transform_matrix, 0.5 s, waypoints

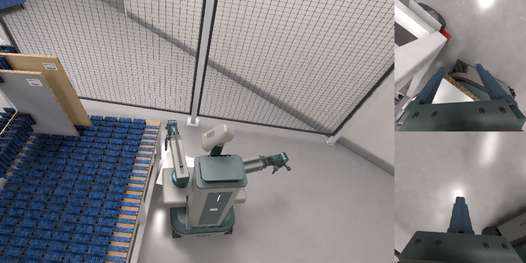R 140 -620 258, 1 -3 -100, -70 71 -3, 0. L 405 229 270, -31 6 -95, 51 -83 -22, 80. Camera -801 306 2076, 60 -14 -79, -10 -99 10
right matrix: -0.709 -0.705 0.007 0.140 -0.705 0.709 -0.030 -0.620 0.016 -0.027 -1.000 0.258; gripper: 0.000
left matrix: 0.801 0.511 -0.312 0.405 0.552 -0.832 0.055 0.229 -0.231 -0.216 -0.948 0.270; gripper: 0.080

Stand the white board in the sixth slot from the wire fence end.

right matrix: -0.709 -0.705 0.008 0.140 -0.705 0.709 -0.030 -0.620 0.016 -0.027 -1.000 0.258
left matrix: 0.801 0.511 -0.312 0.392 0.552 -0.832 0.056 0.232 -0.231 -0.217 -0.948 0.270
